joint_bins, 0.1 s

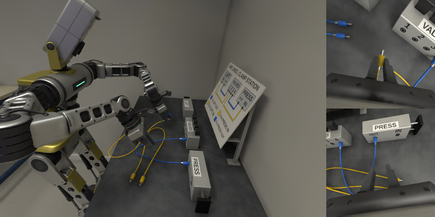R joints 108 57 -108 123 -114 65 63, 479 -197 146, 55 9 -83, 16 -99 0, 28. L joints 88 32 -96 102 -118 87 98, 509 143 71, 38 19 -90, 44 -90 0, 14. Torso joints 402. Base. Camera 547 -722 581, -6 89 -45, 99 9 5

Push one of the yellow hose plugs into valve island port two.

128 128 128 128 128 128 128 64 129 124 125 120 128 118 114 1 128 128 128 128
